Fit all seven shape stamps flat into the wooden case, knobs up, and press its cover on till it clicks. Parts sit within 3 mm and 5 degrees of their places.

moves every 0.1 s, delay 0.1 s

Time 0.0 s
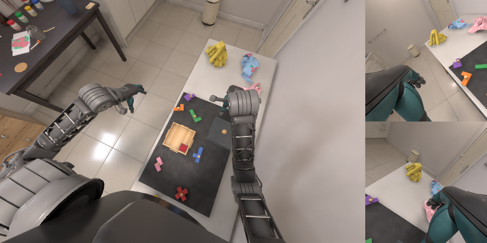C572 R548626309500600500542500591096t515488623i521606624m504606625r487607622e558632218 L442635316500600500458500409096t515512623i521394624m504394625r487393622e362610240

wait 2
Li501500500r500511501
Li502500500m501500500r500542494
Li502500500m502500500r502563467
Lr503551448
Lr503523456
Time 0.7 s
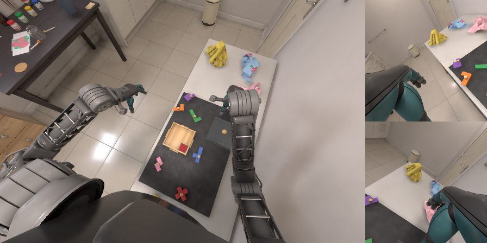C572 R548626309500600500542500591096t515488623i521606624m504606625r487607622e558632218 L442635316500600500458500409096t515512623i523395624m505394625r488438613e362610240

Lr501502477
Lr500500492
Lt500499500i501501500m500501500r500500496
L502501501500499500500t500488501i500515501m500512500
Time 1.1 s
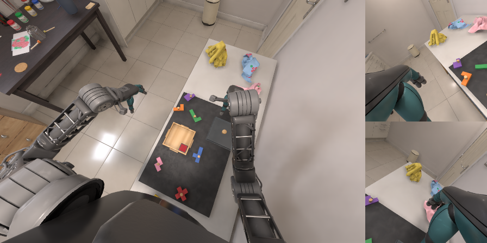C572 R548626309500600500542500591096t515488623i521606624m504606625r487607622e558632218 L442635316500600500458500409096t515512623i523394624m506394625r490460568e362610240

L506502503500498500500i500515501
L512505507500497500500t500486501i500513500m500512500
L520508511500495500500t500488500i500511500m500512500
L527513515500494500500t500487500i500512500m500512500
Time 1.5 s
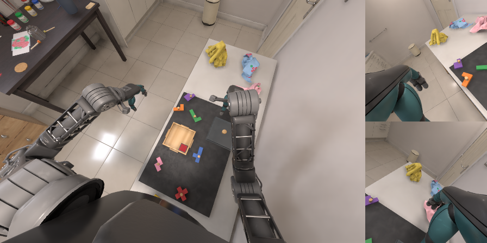C572 R548626309500600500542500591096t515488623i521606624m504606625r487607622e558632218 L444636317500600500460500408077t515500624i523410625m506406625r490460566e363610243

L533516518500494500500t500488500i500512500m500512500
L536518520500494500500t500490500i500505500m500511500
L538519520500494500500t500497500i500504500m500505500
L539520520500494499500t500498500m500504500
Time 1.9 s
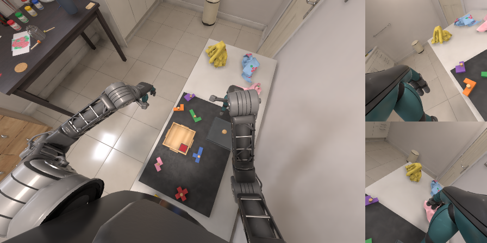C572 R548626309500600500542500591096t515488623i521606624m504606625r487607622e558632218 L457642324499600499468499405048t515485624i523423625m506421625r490460566e372616257

L538520519501494499500t500499500
L537520519501494500500t501489498i500506499m500506498r500499498
L537521519500494500500t500496500i500502500m500502500r500499500
L538522520500494500500t500501500i500499500m501499500r500500501
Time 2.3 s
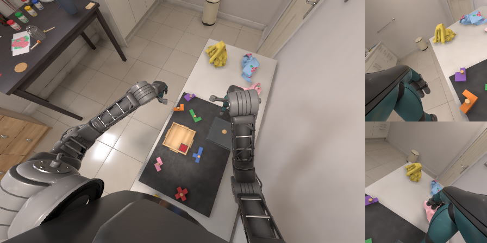C572 R548626309500600500542500591096t515488623i521606624m504606625r487607622e558632218 L472650332500600500477500403040t515481624i523426625m506426625r490460565e389626265

L538522521501494500500
L537522521501494500500m500498500
L537522521501493499500
L537523521500494499500
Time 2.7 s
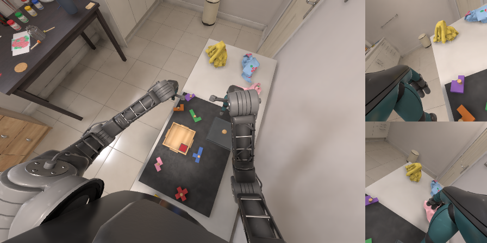C572 R548626309500600500542500591096t515488623i521606624m504606625r487607622e558632218 L488659341499600500485499401041t515481624i523426625m507425625r490460566e407631270

L536524521500494500500
L532523519501494500500
L527520515501494500500
L519515510500494500500
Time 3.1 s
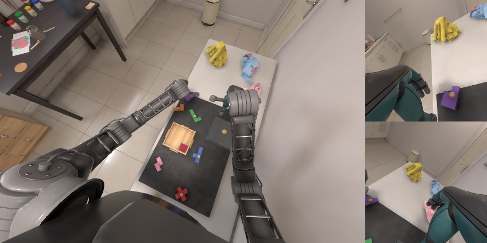C572 R548626310500600500542500591096t515488623i521606624m504606625r487607622e558632218 L502669349500600499494499400042t515482624i523425625m506425625r490460566e425632274

L512510507500496500500
L506506504501497499500
hold
L500501499500500500500
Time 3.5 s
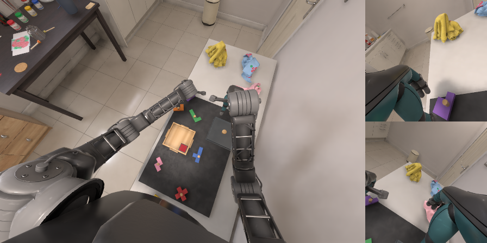C572 R548626309500600500542500591096t515488623i521606624m504606625r487607622e558632218 L508673352500600500500500400042t515482624i523425625m506425625r490460566e433631275

hold
Lt500499500i500501500m500501500
L501501501t500495500i500502500
L502503501t501484497i500507499m500507498r500500498
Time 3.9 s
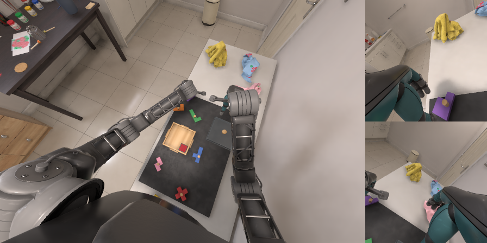C572 R548626309500600500542500591096t515488623i521606624m504606625r487607622e558632218 L508674352500600500500500400041t515481624i523426625m506425625r490460566e433631275

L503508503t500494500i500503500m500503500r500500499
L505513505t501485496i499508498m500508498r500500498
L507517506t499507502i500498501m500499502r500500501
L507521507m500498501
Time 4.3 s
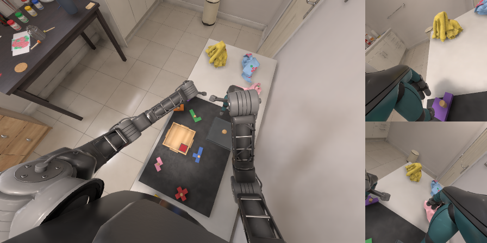C572 R548626309500600500542500591096t515488623i521606624m504606625r487607622e558632218 L510677353500600499500499400020t516467622i523433624m506432624r490460565e435631275

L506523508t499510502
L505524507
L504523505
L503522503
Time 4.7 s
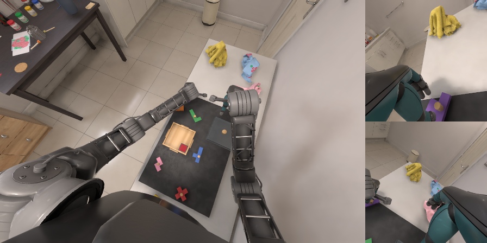C572 R548626309500600500542500591096t515488623i521606624m504606625r487607622e558632218 L512687356500600499500499400034t515477624i523429626m506428625r490460566e440630276

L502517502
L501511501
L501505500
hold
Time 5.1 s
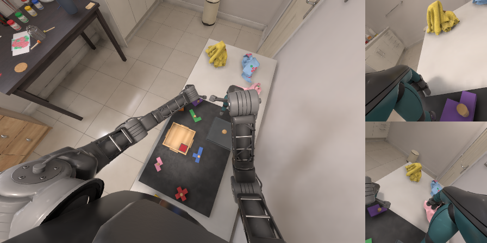C572 R548626309500600500542500591096t515488623i521606624m504606625r487607622e558632218 L513693357500600500500500400034t515477624i523429626m506428625r490460566e442629276

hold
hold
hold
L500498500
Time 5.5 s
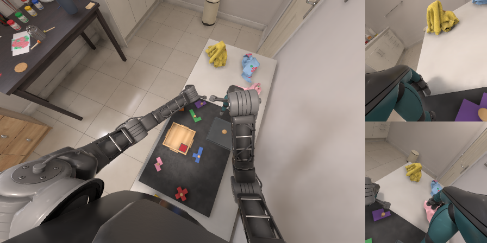C572 R548626309500600500542500591096t515488623i521606624m504606625r487607622e558632218 L513693357500600500500500400034t515477624i523429626m506428625r490460566e443629275

L500494499500501500500
L502489498500503500500
L505486496500504500500
L510483493500504500500e497499502
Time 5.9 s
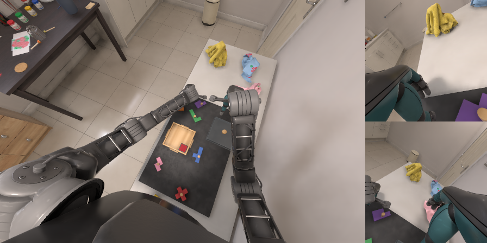C572 R548626309500600500542500591096t515488623i521606624m504606625r487607622e558632218 L514690356500600500498500400034t515477624i523429626m506428625r490460566e442630275

L515482489500503500500
L519486485500503500500
L523492482500503500500
L524499481500503500500
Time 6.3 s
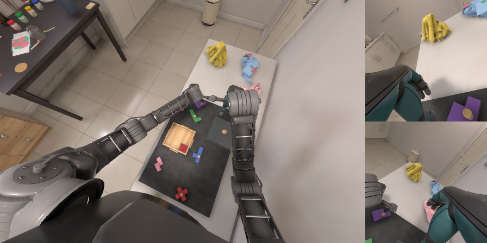C572 R548626310500600500542500591096t515488623i521606624m504606625r487607622e558632218 L520684351500600500493500400034t515477624i523429626m506428625r490460566e442630275

L524503482500503500500
L521510484500504500500
L519515486500504500500
L512519490500503500500
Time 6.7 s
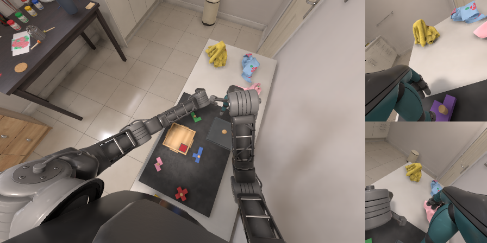C572 R548626309500600500542500591096t515488623i521606624m504606625r487607622e558632218 L529686344500600500488500401034t515477624i523429626m506428625r490460566e447630273

L507518494500503500500
L503514497500503500500
L502508499500503500500
L501503500
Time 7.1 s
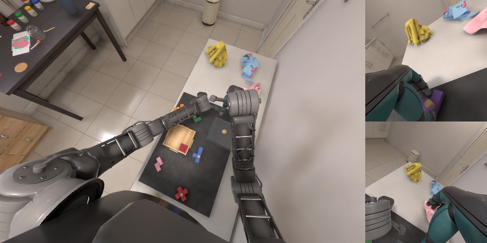C572 R548626309500600500542500591096t515488623i521606624m504606625r487607622e558632218 L532693342499600500484500401034t515477624i523429626m506428625r490460566e450630271

hold
hold
Lt500495500i500506500m500505500
hold
Lt500495500i500506500m500505500
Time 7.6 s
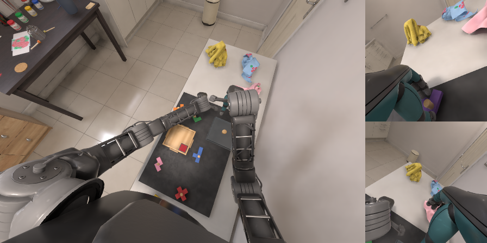C572 R548626309500600500542500591096t515488623i521606624m504606625r487607622e558632218 L532693342500600500483500401032t515477624i523430626m506429625r490460566e450630271

Lt500496500i500506500m500505500
Lt500496500i500506500m500505500
Lt500496500i500506500m500505500
Lt500496500i500507499m500505500
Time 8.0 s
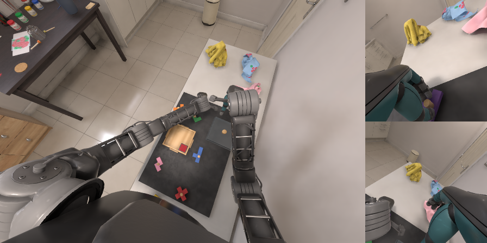C572 R548626309500600500542500591096t515488623i521606624m504606625r487607622e558632218 L532693342500600500483500401018t515471624i523438626m506436625r490460566e450630271

Lt500496500i500507499m500505500
Lt500496500i500506500m500505500
Lt500501500i500499500m500505500
Lt500498500i500501500m500501500
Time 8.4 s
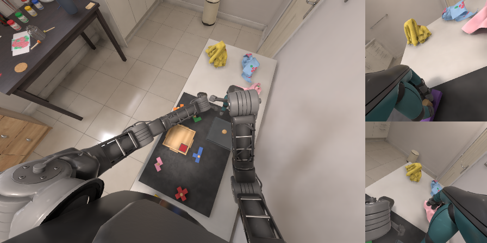C572 R548626309500600500542500591096t515488623i521606624m504606625r487607622e558632218 L532693342500600500483500401008t515467625i524445626m506442626r490460566e450630271

Lt501491497i499503498m500503498r500500499
Lt501485495i499507497m500504497r500500497
Lt501489496i499505498
Lt501489496m500506497r500500497
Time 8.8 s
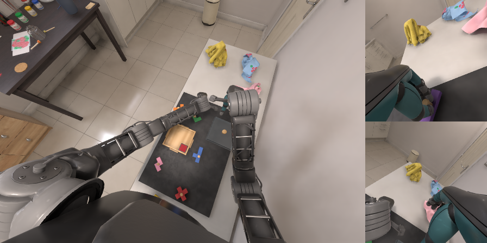C572 R548626309500600500542500591096t515488623i521606624m504606625r487607622e558632218 L532693342500600500483500401005t515465624i524446625m506443625r490460565e450630271

Lt501490497r500500497
Li499505498r500500497
Lt501489497r500500497
hold
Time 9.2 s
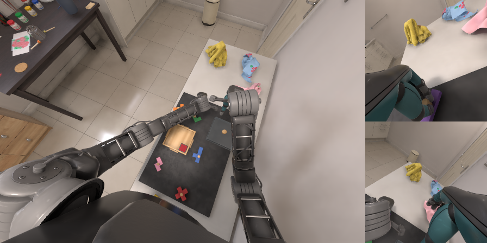C572 R548626309500600500542500591096t515488623i521606624m504606625r487607622e558632218 L532693342500600500483500401005t515465624i524447625m506443625r490460561e450630271

Lr500499497
L500499500m499507497
L500496500t501488496
L500492500r499499499
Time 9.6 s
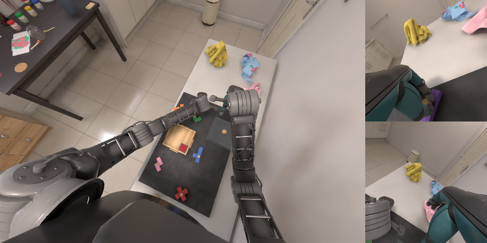C572 R548626309500600500542500591096t515488623i521606624m504606625r487607622e558632218 L532693342500600500483500401005t515464624i524447625m506443625r490459557e450630271

L499489499500501500500t501487496m500508497
L498485498500503500500i498505498m500508496r500499499
L496483496500506500500m500509496r500499499e485502504
L494482494500511500500t500487496
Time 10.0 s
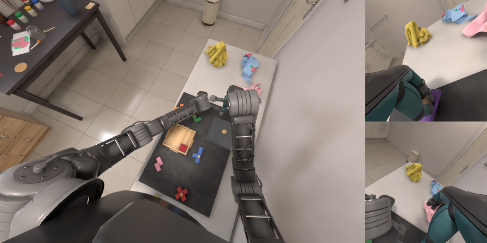C572 R548626309500600500542500591096t515488623i521606624m504606625r487607622e558632218 L532689342500600500481500402004t516464624i524447625m506442625r490458556e448631271

L492482492500515500500i498506498
L491483490499518500500t500486495
L490485488499519500500t501485495m499510495
L489487487500520500500
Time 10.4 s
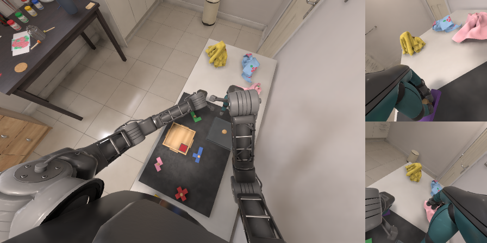C572 R548626309500600500542500591096t515488623i521606624m504606625r487607622e558632218 L529682338500600500463500407004t515464624i523447625m506442625r490457556e438632273

L487489485500520500500
L486491484499520500500
L486492484499520500500
L486494484499520500500
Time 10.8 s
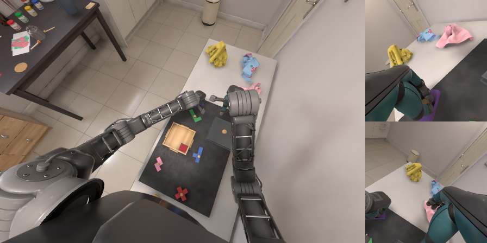C572 R548626309500600500542500591096t515488623i521606624m504606625r487607622e558632218 L524677333500600500439500421004t515463624i523447625m505443625r490457556e426631275

L485495484500520500500
L485495485500520500500
L485496485499520500500
L484497484499520500500
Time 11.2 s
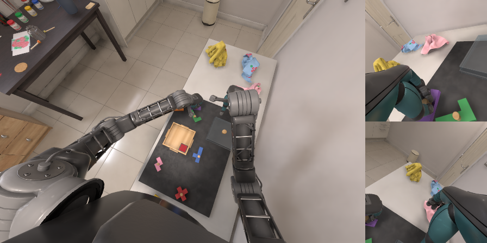C572 R548626309500600500542500591096t515488623i521606624m504606625r487607622e558632218 L518674326500600501419500442004t515463624i523447625m505443625r490457556e415629276

L484498483499520500500t500486495e475487507
L484498483500520500500e476486507
L485498484500519500500
L486499483499519500500
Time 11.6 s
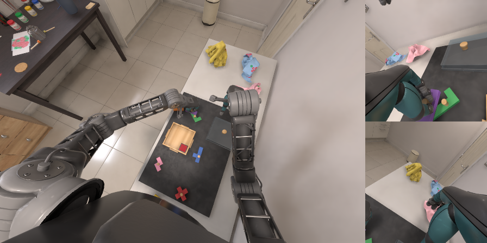C572 R548626309500600500542500591096t515488623i521606624m504606625r487607622e558632218 L511673319499600501406500467004t515463624i523447625m505443625r490457556e405624279

L486500482499520500500
L486501483499520500500
L485501483500520500500
L485501484500520500500
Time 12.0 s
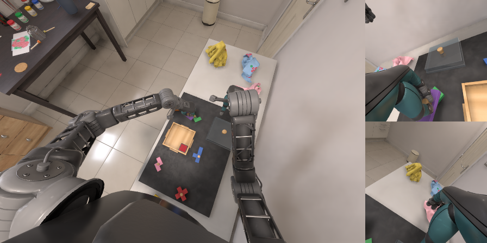C572 R548626309500600500542500591096t515488623i521606624m504606625r487607622e558632218 L505673312500600500400500494004t515463624i523447625m505443625r490457556e398620281

L485501483499520500500
L485502484499520500500
L486502484500520500500
L486503484500520500500
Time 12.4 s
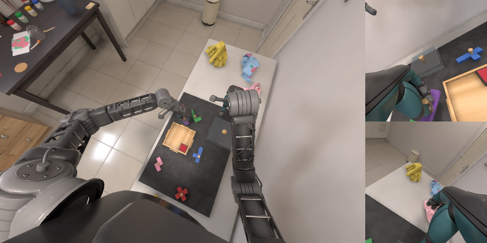C572 R548626309500600500542500591096t515488623i521606624m504606625r487607622e558632218 L499674305500600500402500522004t515463624i523447625m505443625r490457556e393616281

L486503483500520500500
L486503483499520500500
L486504484499520501500
L487506484500519501500
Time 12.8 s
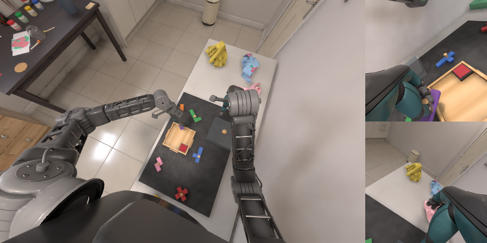C572 R548626309500600500542500591096t515488623i521606624m504606625r487607622e558632218 L493675299500600500413500549004t515463624i523447625m505443625r490457556e391615282

L488508484500519500500
L487509484500520500500
L488510486500520500500t499486495m500511495
L490511488500520500500
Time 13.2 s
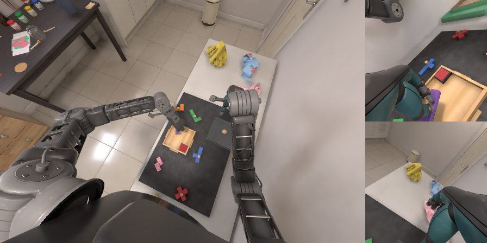C572 R548626309500600500542500591096t515488623i521606624m504606625r487607622e558632218 L488678292500600501429500571004t515463624i523447625m505443625r490457556e391614282

L493511490499519500500
L496509493499517501500
L497507496500513501500
L499505498500509500500
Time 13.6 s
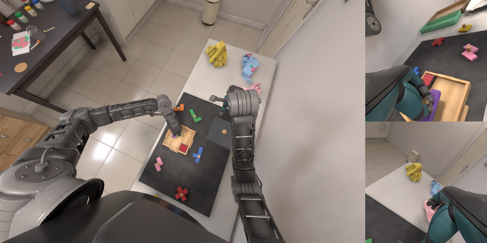C572 R548626309500600500542500591096t515488623i521606624m504606625r487607622e558632218 L485682288500600500450500587003t514463624i523447625m505442625r490457556e394615283

L499504499500505500500
hold
L500500500
hold
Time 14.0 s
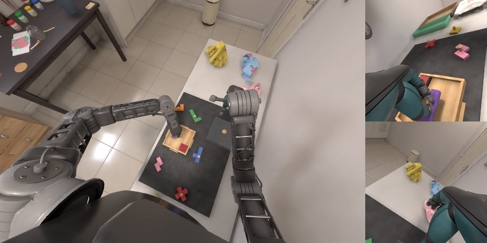C572 R548626309500600500542500591096t515488623i521606624m504606625r487607622e558632218 L484684287500600500458500591003t514463624i523447625m505442625r490457556e396616283

hold
L499502500499501499500
L499504501498502498500
L499508501498502498500
L500511501498502498500
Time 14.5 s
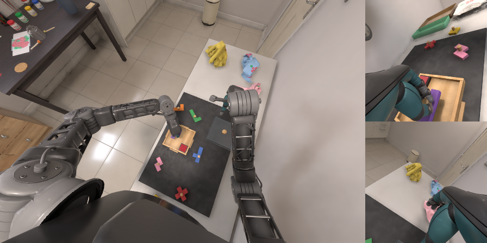C572 R548626309500600500542500591096t515488623i521606624m504606625r487607622e558632218 L484685288502600498460502591003t514463624i523447625m505442625r490457556e396616283

L500513501498502498500
L499512501498502497500i499505498m500511494
L498509502
L499506502499501498500
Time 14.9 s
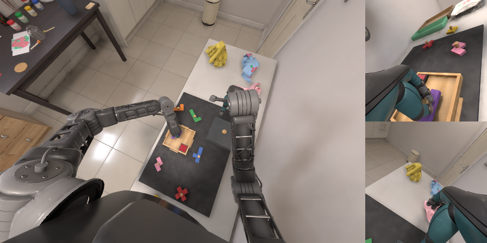C572 R548626309500600500542500591096t515488623i521606624m504606625r487607622e558632218 L484690288505600495462506592003t514463624i523447625m505443625r490457556e397618282

L500503501499501498500
Lt498492497i500502500m501509496
hold
hold
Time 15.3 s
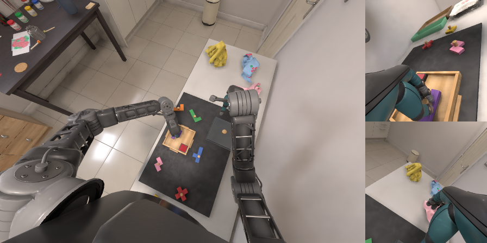C572 R548626309500600500542500591096t515488623i521606624m504606625r487607622e558632218 L484691288507600494463508593004t514464624i524448625m506443625r490457556e398618282

Lt499490497
L500501500
L500502500
L500502499
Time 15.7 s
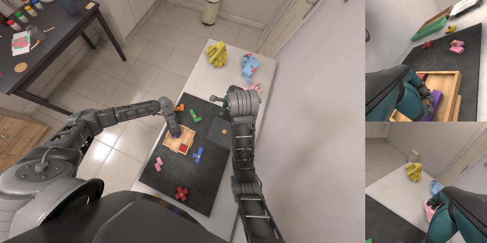C572 R548626309500600500542500591096t515488623i521606624m504606625r487607622e558632218 L484691288507600494463508593005t513465624i524448625m507443625r490457556e398618282

L500502499t501489497
L500502499
L500502500
L499502500
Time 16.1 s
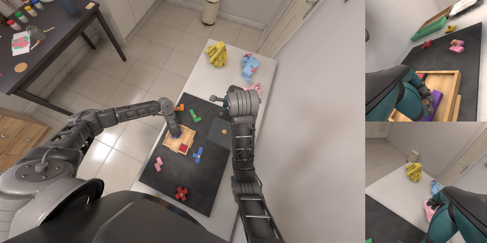C572 R548626309500600500542500591096t515488623i521606624m504606625r487607622e558632218 L484692288507600494463508593005t514465624i524448625m507442625r490457556e398619282

L500500500t501488496i499502499m499510495
Lt502487496
hold
Li499503499
hold
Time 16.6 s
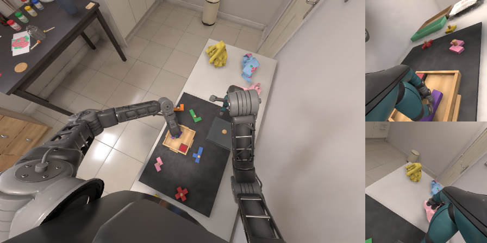C572 R548626309500600500542500591096t515488623i521606624m504606625r487607622e558632218 L484692288507600494463508593005t514465624i524447625m507442625r490457556e398619282

hold
L499500500500498500500t501490497i500502499m499509495
L500500499500496500500
L500500499500494500500
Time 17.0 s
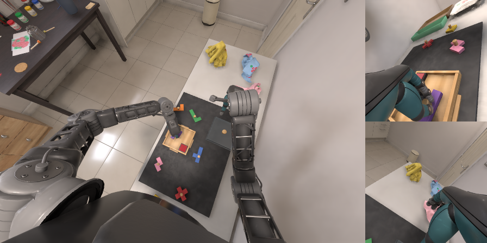C572 R548626309500600500542500591096t515488623i521606624m504606625r487607622e558632218 L484692288507600495462508592005t514465624i524447625m507443625r490457556e398619281

L500500499499494500500
L500499500500494500500
L500499500500495500500
L500500500500497500500
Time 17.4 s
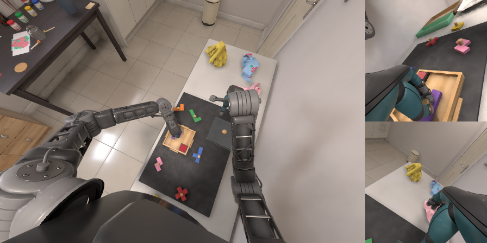C572 R548626309500600500542500591096t515488623i521606624m504606625r487607622e558632218 L484691288507600495454508589005t515465624i524447625m507443625r490457556e396619280

hold
hold
hold
hold
L501500500500502500500
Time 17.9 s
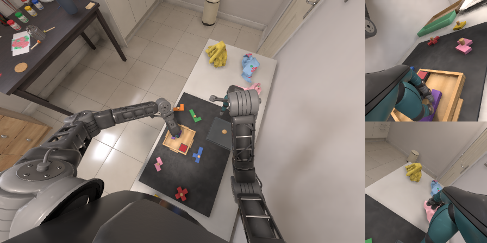C572 R548626309500600500542500591096t515488623i521606624m504606625r487607622e558632218 L484692288507600495453508588005t515465624i524447625m507443625r490457556e395619280

Lt501489496i499502499m499508496
L501500500500502500500
hold
L500501500500501500500
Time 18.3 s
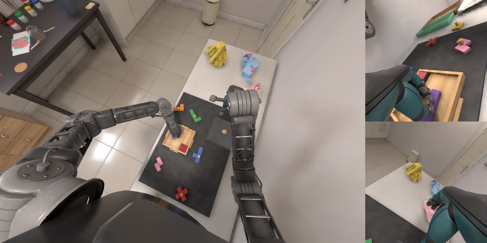C572 R548626309500600500542500591096t515488623i521606624m504606625r487607622e558632218 L484692288507600495455508589004t515464624i524447625m506443625r490457556e396619280

L500500500
hold
hold
L499500500500501500500
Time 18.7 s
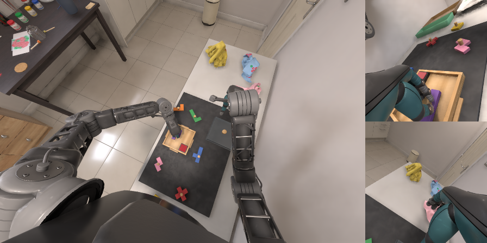C572 R548626309500600500542500591096t515488623i521606624m504606625r487607622e558632218 L484692288507600495456508589004t516464624i524447625m506443625r490457556e396619280

L499500500500502500500
L500500501500503500500
L500499501500503500500
L500499500500503500500
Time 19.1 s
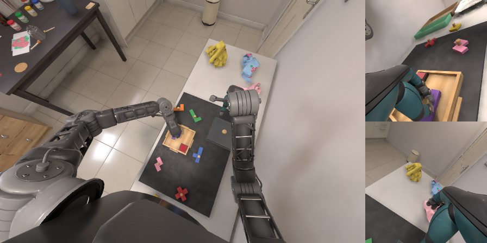C572 R548626309500600500542500591096t515488623i521606624m504606625r487607622e558632218 L484692288507600494458508591004t516464624i524447625m506443625r490457556e397619281

L500499500500503500500
L500500500
L500500500500501500500
hold
